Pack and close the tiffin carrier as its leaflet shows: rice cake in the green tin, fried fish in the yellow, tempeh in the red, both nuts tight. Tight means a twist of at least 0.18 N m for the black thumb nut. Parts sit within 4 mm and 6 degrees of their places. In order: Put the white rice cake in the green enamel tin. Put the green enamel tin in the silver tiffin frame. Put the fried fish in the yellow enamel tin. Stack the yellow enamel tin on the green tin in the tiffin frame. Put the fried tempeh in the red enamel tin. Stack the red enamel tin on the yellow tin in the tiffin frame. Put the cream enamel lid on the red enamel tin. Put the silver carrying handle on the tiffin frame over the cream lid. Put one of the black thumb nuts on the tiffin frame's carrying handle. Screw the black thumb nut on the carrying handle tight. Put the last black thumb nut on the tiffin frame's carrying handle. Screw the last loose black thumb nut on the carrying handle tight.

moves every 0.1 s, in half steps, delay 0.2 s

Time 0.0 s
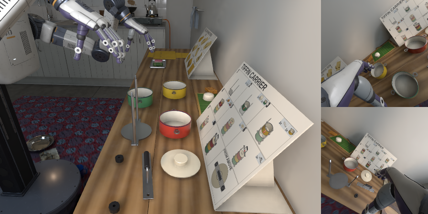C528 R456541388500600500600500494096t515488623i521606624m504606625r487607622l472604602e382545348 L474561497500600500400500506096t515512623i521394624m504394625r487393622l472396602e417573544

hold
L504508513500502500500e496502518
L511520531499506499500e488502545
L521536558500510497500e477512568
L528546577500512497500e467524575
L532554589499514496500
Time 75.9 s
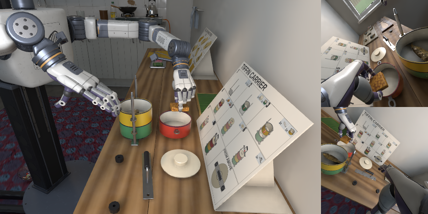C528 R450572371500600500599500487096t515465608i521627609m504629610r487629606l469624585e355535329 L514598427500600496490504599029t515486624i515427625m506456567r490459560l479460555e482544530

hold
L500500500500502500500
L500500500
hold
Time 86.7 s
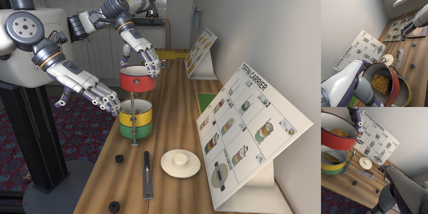C528 R450572371500600500599500487096t515465608i521627609m504629610r487629606l469624585e355535329 L476562420500600499422500563096t516518619i521383617m504385621r487389620l472392600e477510518

L501518501
L500504503
Lt499487504r500503501
hold
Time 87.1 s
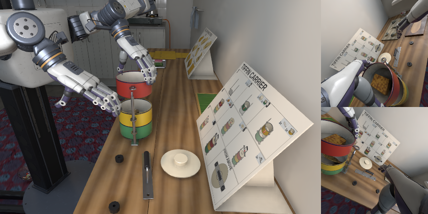C528 R450572371500600500599500487096t515465608i521627609m504629610r487629606l469624585e355535329 L475568420500600500422500562096t516518619i521383617m504385621r487389620l472392600e478512516

hold
hold
L500500500
L497502500500502497500
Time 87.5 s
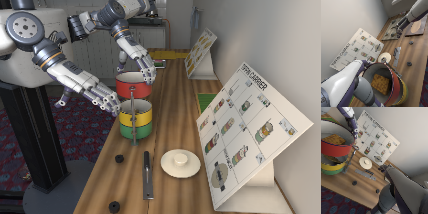C528 R450572371500600500599500487096t515465608i521627609m504629610r487629606l469624585e355535329 L474568420500600500422500562096t515519619i521383617m504385621r487390620l472392600e478512516

L497506500501502496500t498486504i500507503m501505501r501502500
L497508500
L497508500501502499500
L497510500501502499500
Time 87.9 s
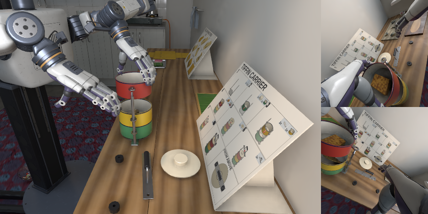C528 R450572371500600500599500487096t515465608i521627609m504629610r487629606l469624585e355535329 L474569420501600500422501563096t515519619i521383617m504385621r488390619l472392600e478512516

L499510501
L499510501
L500510500t500486504i498507503r500501501
L499512499
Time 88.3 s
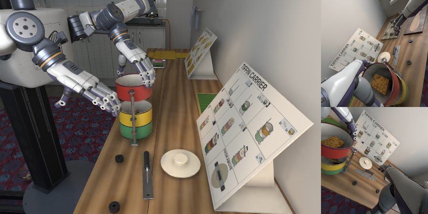C528 R450572371500600500599500487096t515465608i521627609m504629610r487629606l469624585e355535329 L474571420502600501423501564096t514519619i521383617m504385621r488389619l472392600e478513516

L500512500
L500512500i499507503m500505501r500504501
L501512501
L500512500
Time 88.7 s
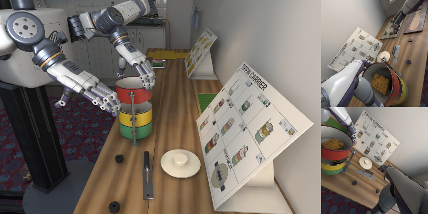C528 R450572371500600500599500487096t515465608i521627609m504629610r487629606l469624585e355535329 L474573420502600501423501564096t515518619i521382617m504385621r487389620l472392600e479514515

L500508500
hold
hold
hold
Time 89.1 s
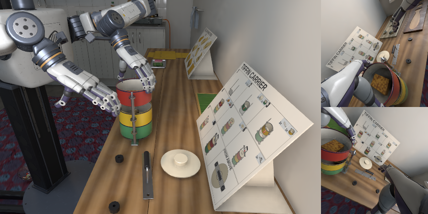C528 R450572371500600500599500487096t515465608i521627609m504629610r487629606l469624585e355535329 L474575420502600501423501564096t515518619i521382617m504385621r487390620l472392600e479515515

L501518499e500502497
L501534496
L500540497
L501528499
L500518500
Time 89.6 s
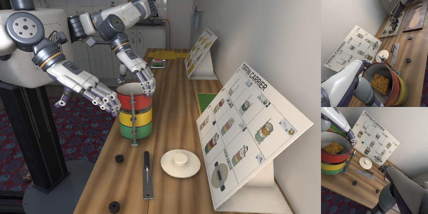C528 R450572371500600500599500487096t515465608i521627609m504629610r487629606l469624585e355535329 L474579420502600501423501564096t515518619i521382617m504385621r487390620l472392600e479516514

hold
L499502499
L500504500
hold
hold
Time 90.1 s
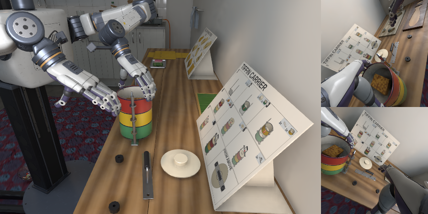C528 R450572371500600500599500487096t515465608i521627609m504629610r487629606l469624585e355535329 L474583420502600501423501564096t515518619i521383617m504385621r487390620l472392600e480518514

L500498500
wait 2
L500500500
L500502500t499491503i499504502m501503501r501502501
L500504500t500499500i500501500m500501500r500501500
Lt500502499i500498499m500498499r500498499l500498499
L499504501t500504498i500496497m500496497r500496498l500496497
Lt501507496i500493494m500492493r500488492l500490492
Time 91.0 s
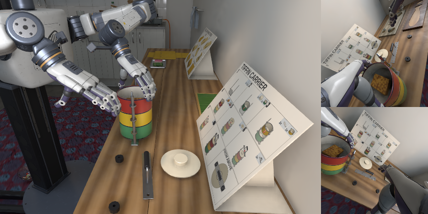C528 R450572371500600500599500487096t515465608i521627609m504629610r487629606l469624585e355535329 L474583420502600501423501564096t515519619i521382616m504384620r487389619l472392600e480519514

Lt501514489i500490491m500489490r500485489l499487488
Lt499510492i500494495
Lt499506494r501493494l499495495
Ll499497496
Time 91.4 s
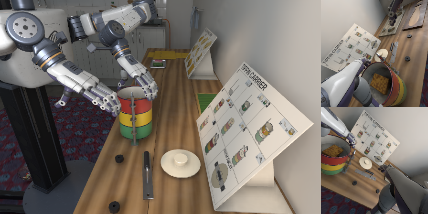C528 R450572371500600500599500487096t515465608i521627609m504629610r487629606l469624585e355535329 L474583420502600501423501564096t516529614i521374610m504376613r487378612l472383592e480519514

hold
R510504501
R534512503500502500500 L501500499l499498498
R564524505500506500500
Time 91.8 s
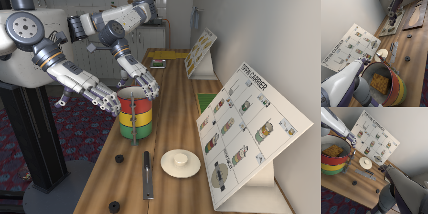C528 R450572371500600500599500487096t515465608i521627609m504629610r487629606l469624585e355535329 L474583420502600501423501564096t515535608i521372608m504372609r488371606l470378587e480519514

R592536505500508500500
R606544505500508500500 L503490500
R613550506500508500500 L500464500
R614550508499510499500 L504436507
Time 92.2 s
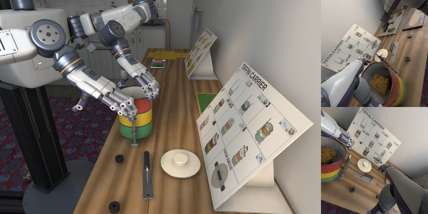C528 R462577371499600500599501484096t515465608i521627609m504629610r487629606l469624585e365536330 L474583420502600501423501564096t515535608i521372608m504372609r488371606l469376585e480519514

R614550508499510499500 L518418527499500501500
R614550508499510499500 L539422548e488470571
R613552509500510497500 L562446571e488488593
R612556511500510497500e592520556 L577474584499502501500e489508603
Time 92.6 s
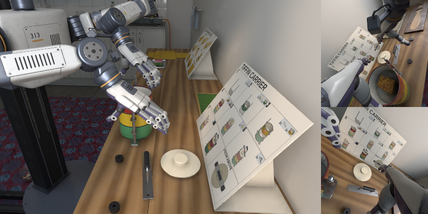C528 R484587372499600500598501478096t515465608i521627609m504629610r487629606l469624585e385539336 L476571423502600501423501564096t515535608i521372608m504372609r488371606l469376585e479515517

R607560509500510497500 L584500591e488528607
R599560509499508499500 L587508591499502501500e484532600
R576562506499508499500 L586516593501502501500e480536593
R551550503499506499500 L583518590e478534583
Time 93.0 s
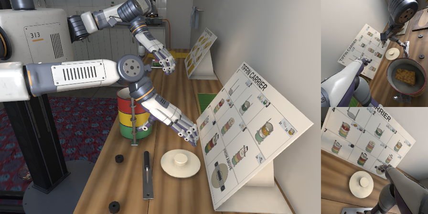C528 R504597374499600500596501472096t515465608i521627609m504629610r487629606l469624585e402543346 L490567438501600500424501564096t515535608i521372608m504372609r488371606l469376585e477515535

R525532500 L577522587500502500500e477534576
R510514499 L570522580499502501500e477530565
L556520565
L541514547500502500500
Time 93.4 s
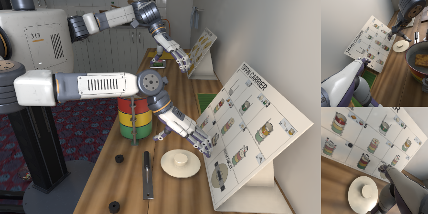C528 R513606375499600500595501469096t515465608i521627609m504629610r487629606l469624585e412548355 L506570455500600500425500566096t515535608i521372608m504372609r488371606l469376585e473522552

L521506524
L507502507
hold
hold
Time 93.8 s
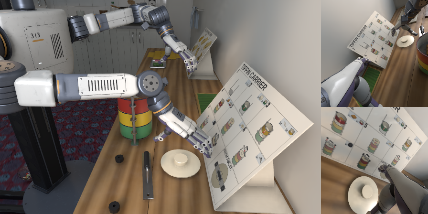C528 R514606375500600500595500469096t515465608i521627609m504629610r487629606l469624585e412549355 L513573463499600500425500567096t515535608i521372608m504372609r488371606l469376585e470525559

hold
Rt500501502i500499502m500499501r500499501
Rt501507506i501493507m501495504r500483508l500496504
Rt502513511i502485512m502488510r500442505l502470519
Rt499518512i502483511m502487510r502419476l507432511
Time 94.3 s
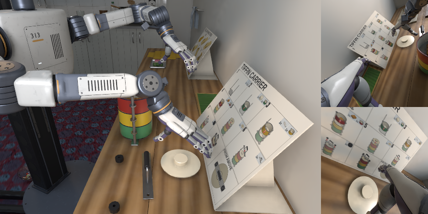C528 R513606375500600500595500469096t515466609i521627610m504628611r487628607l470623585e412549355 L513573463500600500425500566096t515535608i521372608m504372609r488371606l469376585e470525559

Rt501515508i501485508m501485510r503437457l509424476
Rt500510504m501488506r503473459l506452458
Rt500504502l502486466
Rl501499489
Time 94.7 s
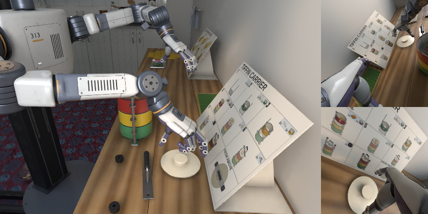C528 R513606375500600500595500469096t516485622i523608623m506611623r489542579l478543583e412549355 L513573463500600500425500566096t515535608i521372608m504372609r488371606l469376585e470525559

Rr500500498
R500502500t500504501i500495501m500496500r500500499l500500497
R500518500t500514501i500484501m500487500
R499536499t500514501m500487500
